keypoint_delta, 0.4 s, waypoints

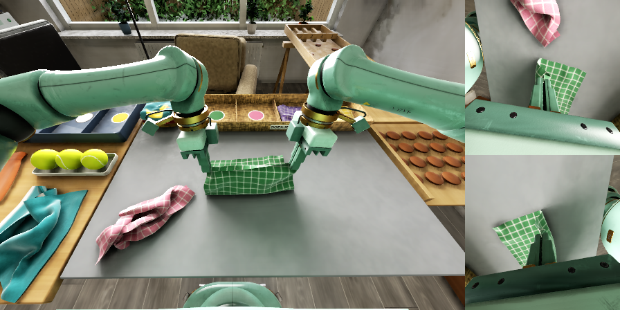R 161 330 232, -10 97 -21, 3 -21 -98, 2. L -67 328 223, 10 97 -21, 2 21 98, 2. Base. Head 0 52. Camera 1205, 0 78 62, 100 0 0

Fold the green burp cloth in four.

R502531556501495475501494485 L502531543498499485498493477 E500500
